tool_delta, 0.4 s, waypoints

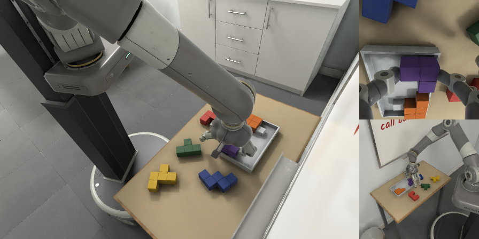R 102 588 397, 7 97 23, -77 -9 63, 53, tips 0 -39 175, 30 96 176, 0 37 177, -30 94 177. Base. Camera 646, -9 74 67, 99 12 0

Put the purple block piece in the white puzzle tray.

R504501511500500500485t500524493i500500500m500463487r500500500
